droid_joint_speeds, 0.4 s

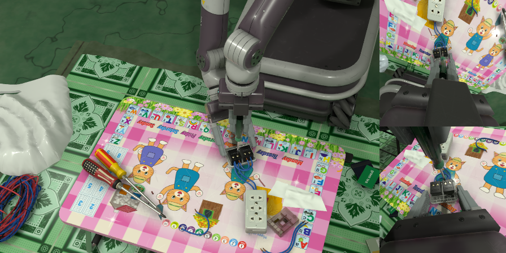R joints -5 46 82 30 -49 -33 -159, 541 -52 276, 60 47 -65, 61 -79 -1, 67. L joints -25 60 18 49 0 48 41, 563 -41 394, 6 -3 -100, 28 -96 4, 19. Torso joints 256. Camera 1347 201 1429, -56 -26 -78, -34 94 -7

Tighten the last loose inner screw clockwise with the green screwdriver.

[0.00, 0.00, 0.00, 0.00, 0.00, 0.00, 0.00, 0.42, 0.00, 0.02, 0.01, 0.00, 0.00, -0.02, 0.00, 1.00, 0.000]
